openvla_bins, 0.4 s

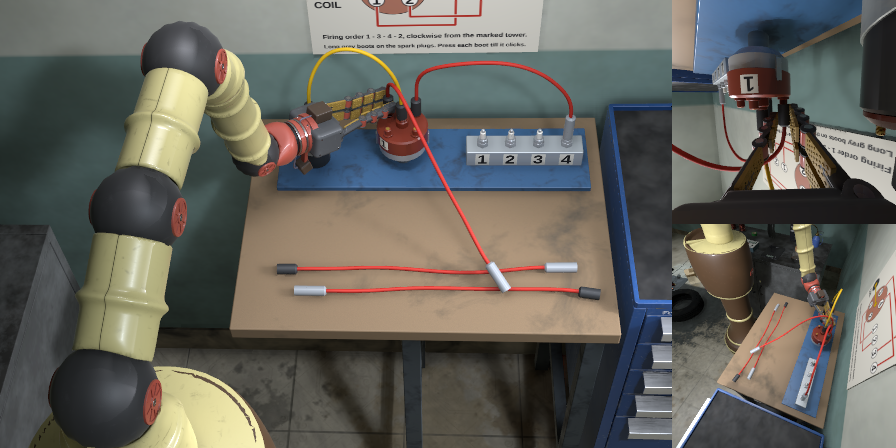R 83 -220 1907, 80 -35 48, -59 -60 54, 18. Camera 2455, -7 -61 -79

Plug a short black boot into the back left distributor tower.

128 135 135 128 128 128 1
